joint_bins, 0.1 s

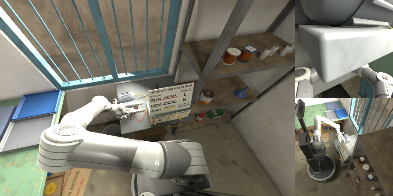R joints -85 66 -50 105 7 59 95, 450 217 49, 9 -58 -81, 12 -80 59, 3, tips 0 -15 158, 30 126 155, 0 11 161, -30 126 156. Torso joints 755. Base. Camera 12 147 869, 58 -8 -81, -13 -99 0

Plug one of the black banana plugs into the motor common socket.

129 128 128 127 128 127 127 0 128 128 128 128 128 128 128 128 128 128 128 128 128 128 128 128
